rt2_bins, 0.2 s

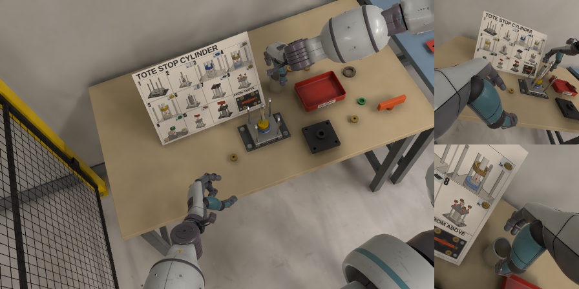R 867 -94 109, 2 0 -100, 98 -22 2, 80, tips 21 8 153, 33 108 154, 9 108 154. L 576 315 140, 3 -76 -64, -100 -3 0, 42, tips 21 -15 153, 21 -101 154, 8 -54 93. Base. Camera 121 445 1350, 44 -14 -89, -52 -85 -12

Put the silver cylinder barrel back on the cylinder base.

0 128 128 128 128 128 128 84 128 128 128 128 128 128 128 128 128 128 128 128 128 128 128 163 128 128 128 128 128 128 128 128 128 128 128 128
